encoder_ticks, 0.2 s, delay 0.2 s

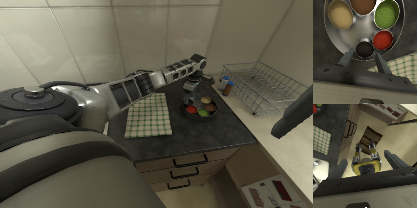R joints 120 25 -76 114 126 -101 96, 276 -49 1238, 0 0 -100, 0 -100 0, 110. L joints 63 27 -47 51 53 -95 -68, 582 297 932, 0 0 -100, -99 -17 0, 63. Torso joints 485. Base. Head 46 43. Camera 98 59 1363, 51 52 -68, 72 -70 0
3409,2330,1181,3344,3480,898,3141,110,2764,2355,1508,2623,2651,965,1278,63,485,0,0,2048,2569,2538

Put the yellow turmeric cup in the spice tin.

3408,2330,1180,3345,3480,899,3142,110,2706,2476,1561,2817,2692,885,1422,73,486,0,0,2048,2569,2539
